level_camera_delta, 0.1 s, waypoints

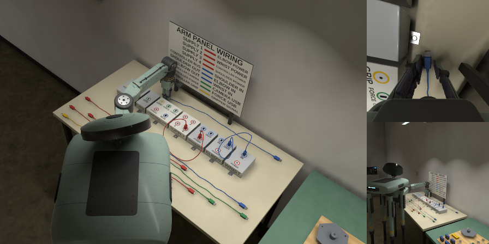R -4 1567 1604, 0 100 0, 46 0 89, 28. Base. Camera 1586, 4 74 67, 100 -6 0

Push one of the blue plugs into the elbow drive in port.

R501499500500500500472 B500500500
